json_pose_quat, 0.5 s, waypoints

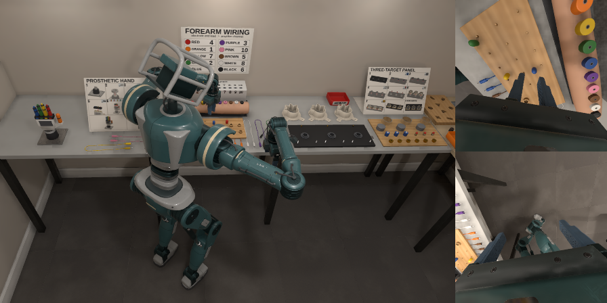R 290 -344 1022, 0 0 -100, -71 -70 0, 110. L 505 163 914, 0 0 -100, 100 6 0, 27. Base. Camera -728 -755 2120, 60 38 -71, 59 -81 6
{"right": {"position": [0.290, -0.344, 1.022], "rotation": [0.001, 0.922, -0.386, 0.000], "gripper": 0.110}, "left": {"position": [0.505, 0.163, 0.914], "rotation": [0.003, -0.687, -0.727, 0.000], "gripper": 0.027}, "base": [0.000, 0.000, 0.000]}

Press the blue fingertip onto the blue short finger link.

{"right": {"position": [0.290, -0.343, 1.023]}, "left": {"position": [0.518, 0.151, 0.864], "rotation": [0.000, -0.686, -0.727, -0.001], "gripper": 0.037}}
